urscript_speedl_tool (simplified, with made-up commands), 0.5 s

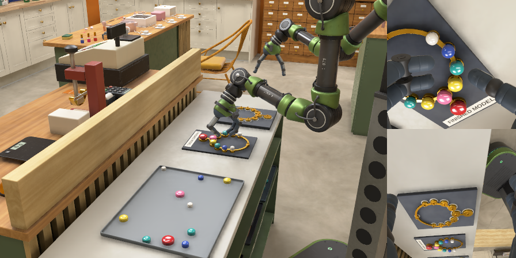R 391 616 2105, -8 97 -25, 95 0 -32, 126, tips 0 -75 146, 12 74 147, -12 74 147. L 121 708 1523, 0 100 0, -91 0 -42, 35, tips 0 26 130, 12 -26 131, -12 -26 130. Base. Camera 1608, 0 41 91, 100 0 0

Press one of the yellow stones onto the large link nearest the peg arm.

right: speedl(in_tool([0.000, 0.000, 0.000, 0.00, 0.00, 0.00]), a=5)
right: rq_move(0)
right: set_thumb([0.000, 0.000, 0.000])
right: set_index([0.000, 0.000, 0.000])
right: set_middle([0.000, 0.000, 0.000])
left: speedl(in_tool([0.115, 0.210, -0.012, 0.00, -0.01, -0.23]), a=5)
left: rq_move(185)
left: set_thumb([0.000, 0.000, 0.000])
left: set_index([0.000, 0.000, 0.000])
left: set_middle([0.000, 0.000, 0.000])
set_base([0.000, 0.000, 0.000])
